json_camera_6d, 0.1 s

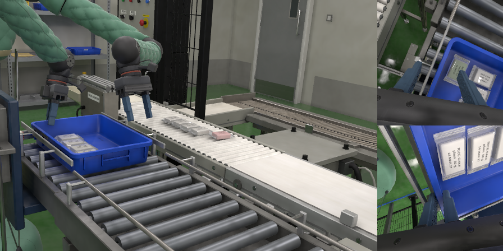R -457 -12 1412, -14 99 -9, 60 2 -80, 12. L -151 -30 1319, 21 98 -3, -66 12 -74, 66. Camera 481, 6 -96 -28
{"right": {"position": [-0.457, -0.012, 1.412], "rotation": [0.783, 0.168, 0.599, 0.605, 0.018, -0.796], "gripper": 0.012}, "left": {"position": [-0.151, -0.030, 1.319], "rotation": [0.718, -0.173, -0.674, -0.663, 0.123, -0.738], "gripper": 0.066}}

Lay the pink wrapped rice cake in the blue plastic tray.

{"right": {"position": [-0.458, -0.011, 1.411], "rotation": [0.784, 0.168, 0.597, 0.604, 0.014, -0.797], "gripper": 0.000}, "left": {"position": [-0.113, -0.039, 1.356], "rotation": [0.825, -0.154, -0.544, -0.527, 0.137, -0.839], "gripper": 0.066}}
